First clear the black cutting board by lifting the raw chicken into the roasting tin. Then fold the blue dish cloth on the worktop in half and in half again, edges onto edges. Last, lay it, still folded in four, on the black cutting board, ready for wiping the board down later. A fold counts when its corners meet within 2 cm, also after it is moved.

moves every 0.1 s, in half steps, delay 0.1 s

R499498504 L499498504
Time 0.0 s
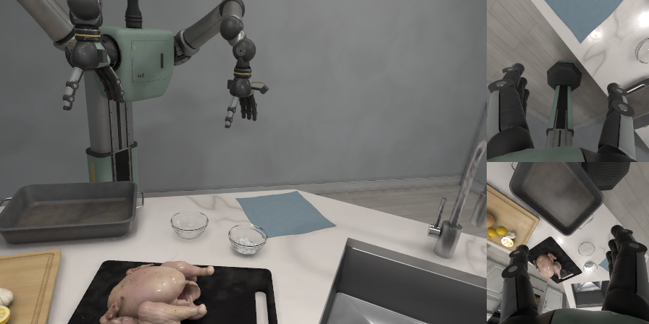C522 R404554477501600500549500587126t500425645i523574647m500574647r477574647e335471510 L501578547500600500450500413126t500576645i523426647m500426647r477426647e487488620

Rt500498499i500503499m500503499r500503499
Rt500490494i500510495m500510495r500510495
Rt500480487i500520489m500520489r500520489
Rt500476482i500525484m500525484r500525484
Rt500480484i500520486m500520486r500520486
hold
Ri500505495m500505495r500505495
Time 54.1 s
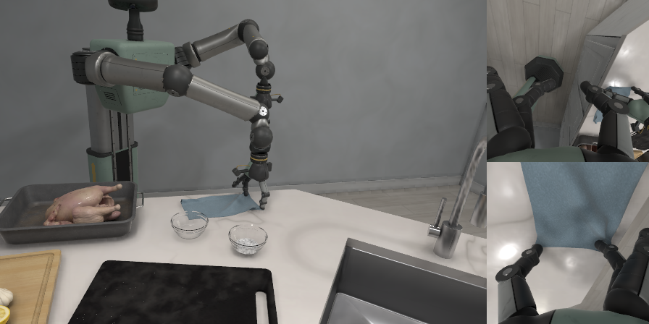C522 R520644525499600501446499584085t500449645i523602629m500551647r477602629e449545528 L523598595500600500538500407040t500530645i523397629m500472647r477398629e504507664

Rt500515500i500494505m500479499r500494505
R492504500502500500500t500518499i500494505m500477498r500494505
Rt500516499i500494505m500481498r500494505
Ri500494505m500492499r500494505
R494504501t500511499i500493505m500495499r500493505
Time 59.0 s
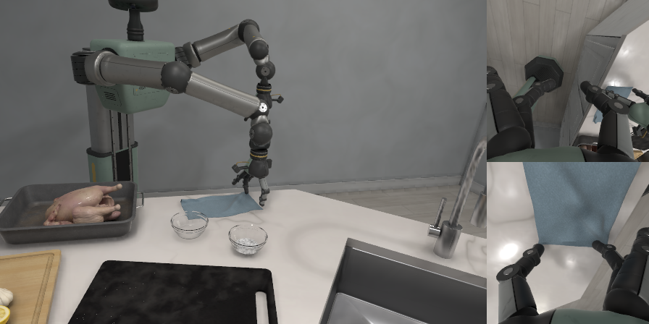C522 R520638525500600500446500584078t500452645i523601631m500547646r477597634e448540526 L524598595500600500538500407040t500530645i523397629m500472647r477398629e504507664

R494454501
hold
R496496499
hold
R494498499500498500500t500503500i500502498m500497500r500505495
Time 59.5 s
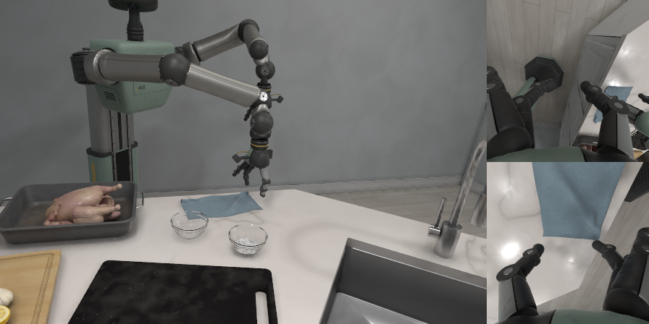C522 R520632525499600500446500584078t500451645i523601631m500547646r477597634e448537525 L524598595500600500538500407040t500530645i523397629m500472647r477398629e504507664

R490496500500490500500t500505500m500495500
R486494497500482498500m500495500
R481494494500474498500m500495500
R477492492500468500500t500503500m500496500
R477492493500464500500t500501500m500498500
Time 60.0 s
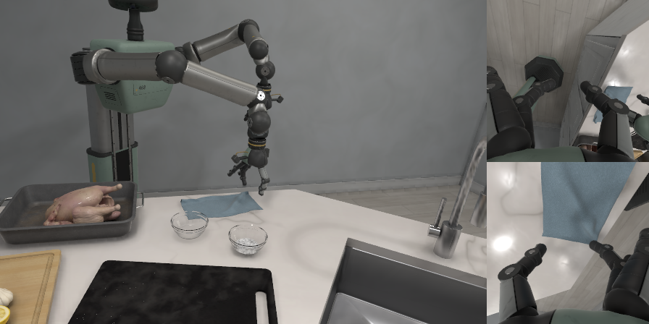C522 R517631524500600500431500572068t500456645i523603629m500541646r477598633e445533521 L523598595500600500538500407040t500530645i523397629m500472647r477398629e504507664

R477492493502464500500t500505500i500498502m500492500r500504497
R477492493502464500500t500502500i500500501m500498500r500505496
R477492492500464500500t500503500m500496500
R475494493500464500500t500501500m500502500
R477494493500464500500
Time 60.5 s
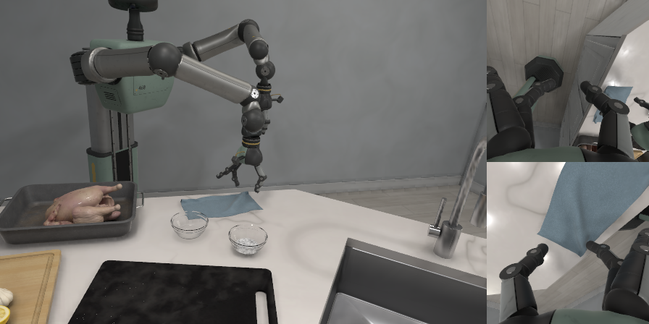C522 R511629522500600500410500544061t500459645i523602630m500537646r477601630e441528516 L524598595500600500538500407040t500530645i523397629m500472647r477398629e504507664

R477496493500464500500i500501499e489498484
R477496492500464500500e487500481
R477496492502464500500
R477496492502464500500
R477498493500464500500e489502484
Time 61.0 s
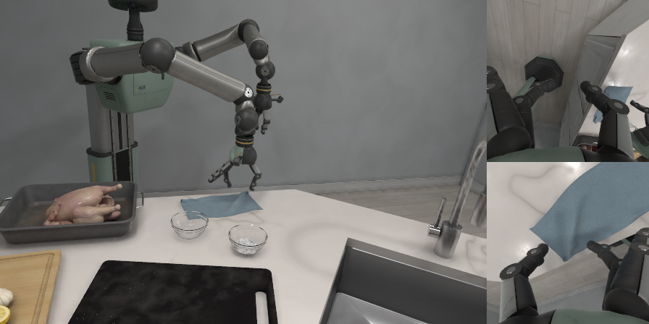C522 R506629520499600500401499511062t500459645i523601630m500539646r477601630e437525511 L523598595500600500538500407040t500530645i523397629m500472647r477398629e504507664

R477500493500464500500
R479500494500464500500
R479500494500464500500
R479498494500466498500e489500486
R481498494500470498500e491510484
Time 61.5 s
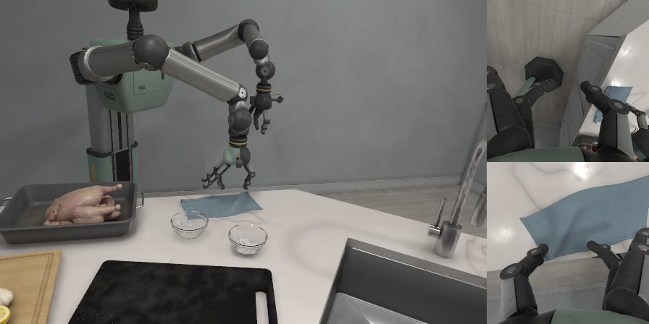C522 R501629518500600500403500477062t500459645i523601630m500539646r477601630e433524506 L523598595500600500538500407040t500530645i523397629m500472647r477398629e504507664

R483500495502476500500e496508491
R488500498500484500500e500504498
R494498499
L498498502
hold
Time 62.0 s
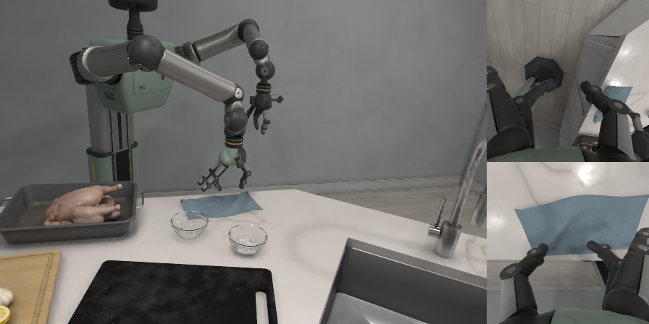C522 R499629518500600500407500464062t500459645i523601630m500539646r477601630e432524504 L523598595500600500538500407040t500530645i523397629m500472647r477398629e504507664

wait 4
R500500500
hold
hold
R496498501
hold
R500510502
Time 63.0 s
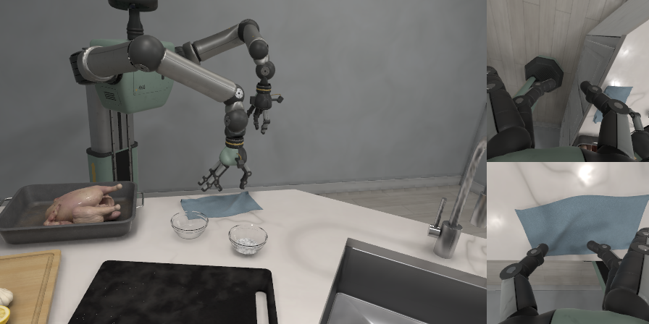C522 R499629518500600500407500465062t500459645i523601630m500539646r477601630e432524504 L523598595500600500538500407040t500530645i523397629m500472647r477398629e504507664

R504528503
R505544505500500502500
R507548505
R499540504
R488524498500500500500
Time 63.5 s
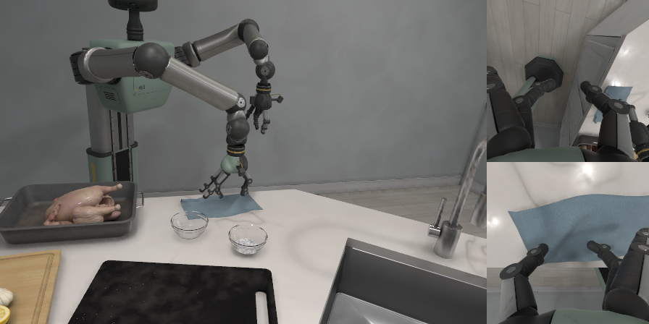C522 R500638518499600500407499465062t500459645i523601630m500539646r477601630e435530506 L523598595500600500538500407040t500530645i523397629m500472647r477398629e504507664

R479514494e492520486
R475506493e486518479
R475502491
R477500492
R477500492
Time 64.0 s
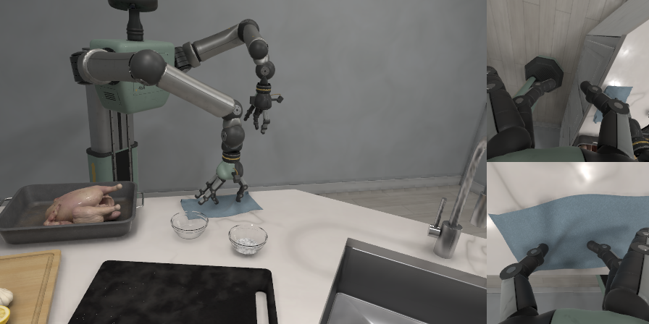C522 R495642516499600500406499465062t500459645i523601630m500539646r477601630e432534501 L523598595500600500538500407040t500530645i523397629m500472647r477398629e504507664

R477502493
R482500497
hold
hold
hold
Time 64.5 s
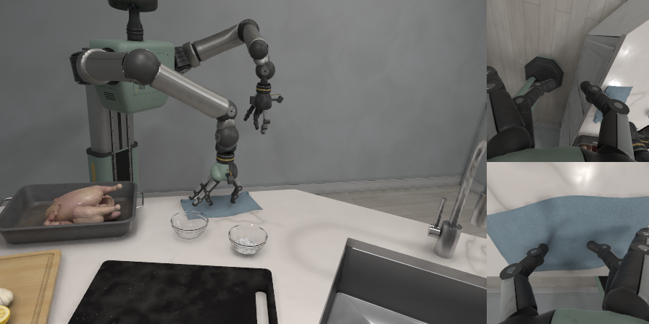C522 R492642515499600500407499465062t500459645i523601630m500539646r477601630e430533499 L523598595500600500538500407040t500530645i523397629m500472647r477398629e504507664

R498500500500500498500
R496506499
R496510501501500496500
R496510501
R498508502
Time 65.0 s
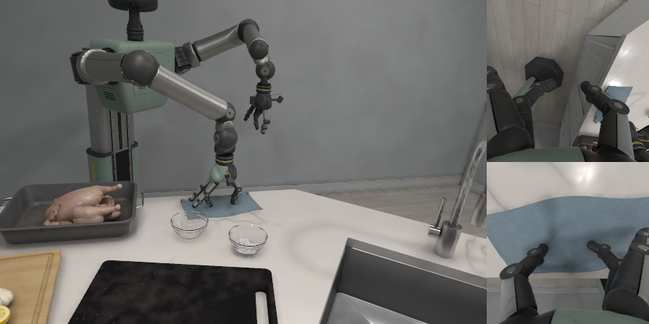C522 R492644515501600500407501464062t500459645i523601630m500539646r477601630e429534498 L523598595500600500538500407040t500530645i523397629m500472647r477398629e504507664

R498508502
hold
R498506502
Rm500500501
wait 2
Rt500502500m500498501
Rt500505500m500495501
R496504501
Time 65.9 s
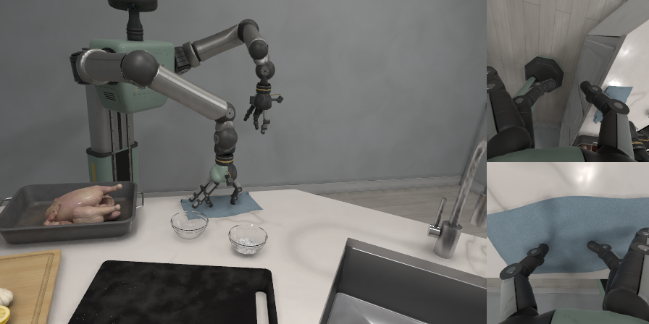C522 R492644515501600500407500464061t500460645i523601630m500539646r477601630e429534498 L523598595500600500538500407040t500530645i523397629m500472647r477398629e504507664

Rt500505500
Rt500505500m500495500
Rt500505500m500495500
Rt500505500
Rt500505500m500495500
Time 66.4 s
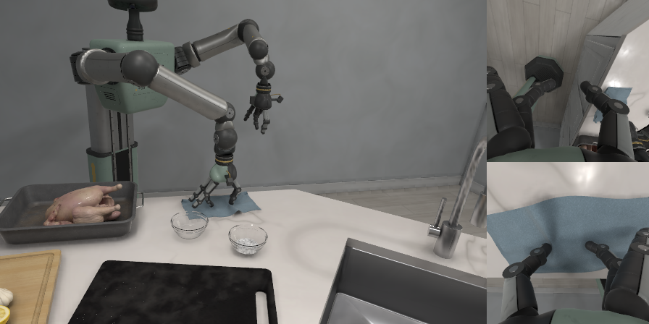C522 R492644515501600500407501464052t500465645i523601630m500535646r477601630e429534498 L523598595500600500538500407040t500530645i523397629m500472647r477398629e504507664

R498504500t500505500
Rt500505500m500495500
Rt500505500m500496500
Rt500505500m500496500
Rt500505500m500496500
Rt500505500m500496501
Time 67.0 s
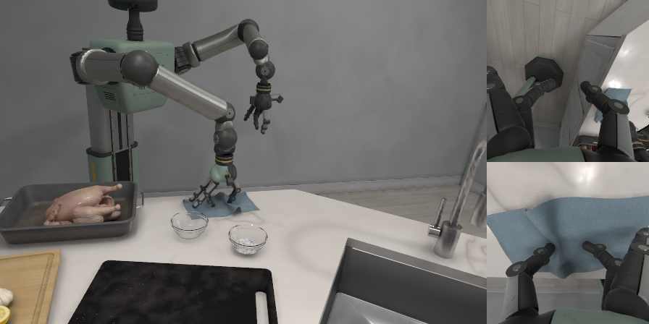C522 R492644515501600500407501464042t500471645i523601630m500530646r477601630e429534498 L523598595500600500538500407040t500530645i523397629m500472647r477398629e504507664

Rt500505500m500496501
Rt500505500m500496500
R498506502t500505500m500495500
Rt500505500m500495500
R498504502t500505500m500496500
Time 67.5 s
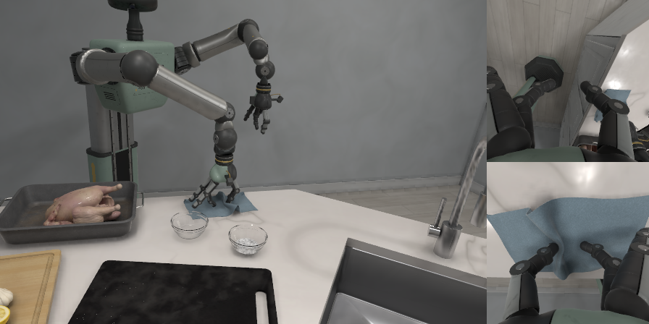C522 R492644515501600500407501465031t500477645i523601630m500526646r477601630e429534498 L523598595500600500538500407040t500530645i523397629m500472647r477398629e504507664

Rt500504500m500496500
Rt500504500m500496500
Rt500504500m500496500
Rt500504500m500496500
R496506499t500504501m500496501
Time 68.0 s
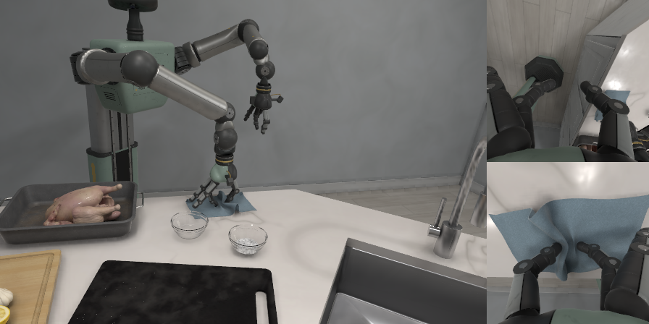C522 R492644515501600500407501464021t500483644i523601630m500521646r477601630e429534498 L523598595500600500538500407040t500530645i523397629m500472647r477398629e504507664

Rt500504501
Rt500504501m500496501
Rt500505500m500495500
R496506499t500505500m500495500
Rt500505500m500495500
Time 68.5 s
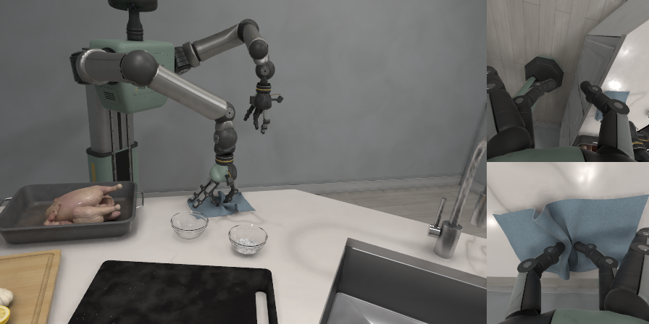C522 R492644515501600500407501464011t500488645i523601630m500516647r477601630e429534498 L523598595500600500538500407040t500530645i523397629m500472647r477398629e504507664

R494504501t500505500m500495500
Rt500505500m500495500
Rt500505500m500495500
Rt500503500m500494500
Rt500502499m500497499
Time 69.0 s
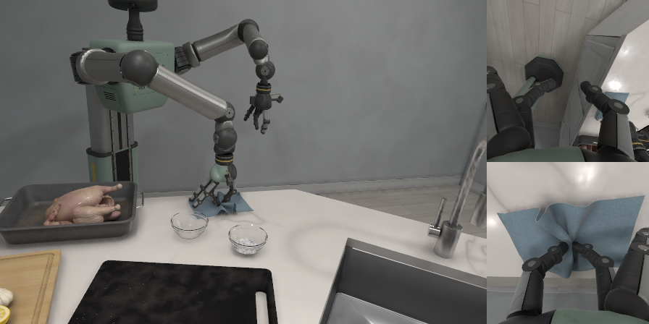C522 R492643515501600500407501464003t500492646i523601630m500512648r477601630e428534498 L523598595500600500538500407040t500530645i523397629m500472647r477398629e504507664

Rt500508496i500499500m500488495r500499500
Rt500513494i500497503m500481491r500496503
Rt500515493i500494505m500478490r500493506
Ri500494505m500478490r500494505
Ri500493505r500495503
Ri500494504r500496503
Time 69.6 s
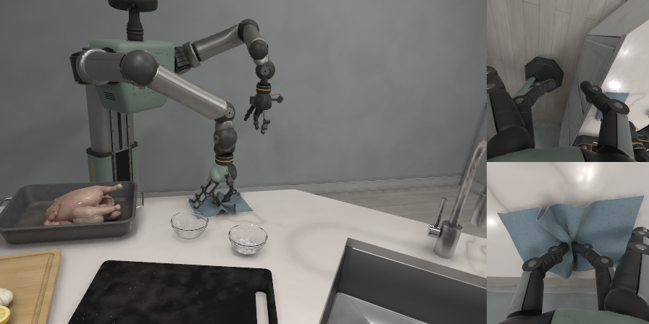C522 R492644515501600500407501464001t500493645i523595636m500512647r477593637e428534498 L523598595500600500538500407040t500530645i523397629m500472647r477398629e504507664

Ri500496503
R498498500i500495503r500495503
R504480503i500495503r500498501
R511460504500500502500i500498501
R519446508i500497501r500498501
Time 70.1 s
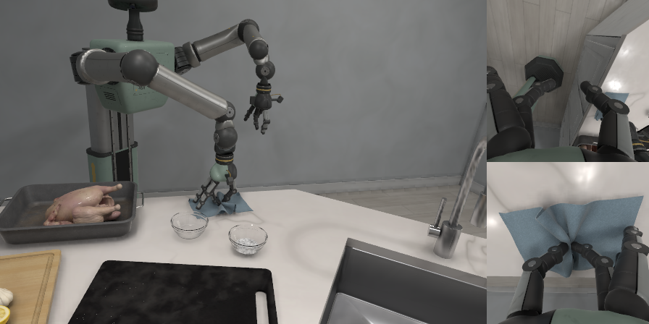C522 R493641515501600500407501464001t500493645i523586641m500511647r477587641e429532499 L524598595500600500538500407040t500530645i523397629m500472647r477398629e504507664

R532442514i500497501r500496502
R545444521i500496502
R554450525i500495503r500496502
R561454524i500495502r500496502
R566456525r500496502
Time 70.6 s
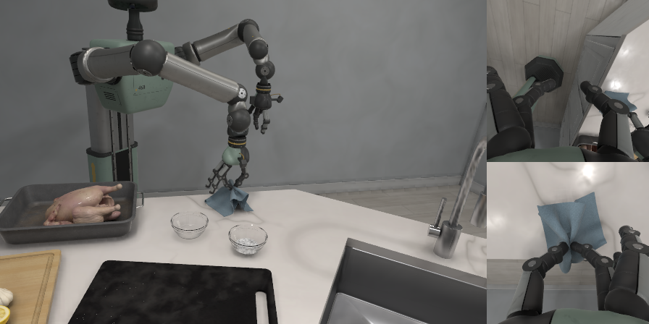C522 R504627520500600500407500464001t500493645i523582644m500511647r477584643e437527510 L523598595500600500538500407040t500530645i523397629m500472647r477398629e504507664

R566458525
R566456527i500499501r500497501
R564456527500500500500
R549468522r500498501
R505496505i500499500
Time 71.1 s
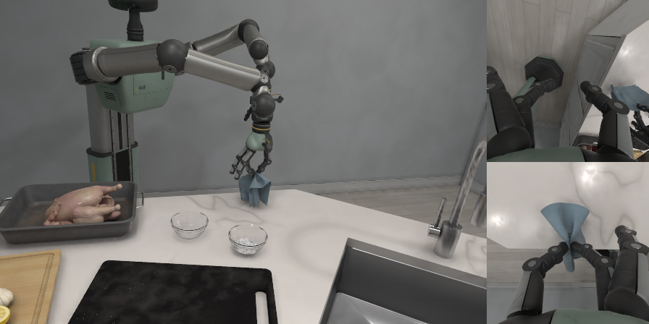C522 R523616527499600501407499464001t500493645i523578645m500511647r477579645e449529533 L524598595500600500538500407040t500530645i523397629m500472647r477398629e504507664

R464522487
R444534475r500499500
R439538476
R443540481
R448538484
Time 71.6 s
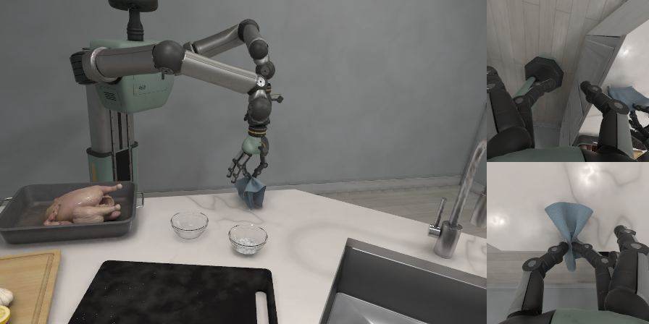C522 R514623523500600500407500464001t500493645i523577645m500511647r477577645e441528516 L523598594500600500538500407040t500530645i523397629m500472647r477398629e504507664

R448540484
R448538484
R450536482
R454534483
R456534485
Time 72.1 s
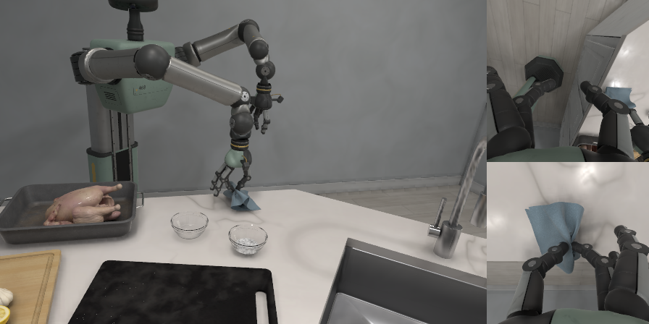C522 R501633519500600500407500464001t500493645i523578645m500511647r477577645e433532503 L524598595500600500538500407040t500530645i523397629m500472647r477398629e504507664

R458532486
R466526487
R471522490
R482510497
hold
